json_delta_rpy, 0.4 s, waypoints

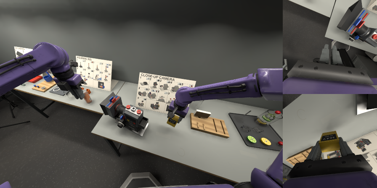R 434 -222 1008, 0 0 -100, 58 81 0, 55. L 479 299 1186, 0 0 -100, -18 -98 0, 12. Base. Camera 131 -4 1537, 70 -3 -71, -4 -100 0

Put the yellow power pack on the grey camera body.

{"right": {"position": {"x": -9.3, "y": 76.0, "z": 57.8}, "rotation": {"roll": -0.1, "pitch": -0.9, "yaw": 40.6}, "grip": 0.48}, "left": {"position": {"x": 0.0, "y": 0.3, "z": -0.2}}, "base": {"forward": -0.1, "left": 0.0, "turn_left": 0.0}}
